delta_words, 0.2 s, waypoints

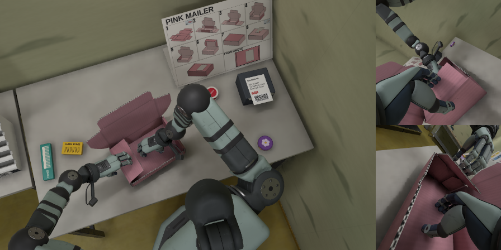R -131 1328 349, 0 100 0, -98 0 -20, 47, tips 16 7 104, 18 67 105, 4 66 105, -11 69 102. L -226 1249 273, 28 94 18, -78 34 -52, 56, tips 13 -5 104, 18 -73 105, 4 -74 105, -11 -74 102. Base. Camera 2143, 0 95 33, 100 0 0

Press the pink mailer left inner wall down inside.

R right 1 down 10 away 2 tipaway 0 close 2t497504500i499501501m499501500r500500500 L right 9 down 21 away 9 tipnear 2 tipleft 3 open 1t500500500i500500500m500500500r500500500 B500500500
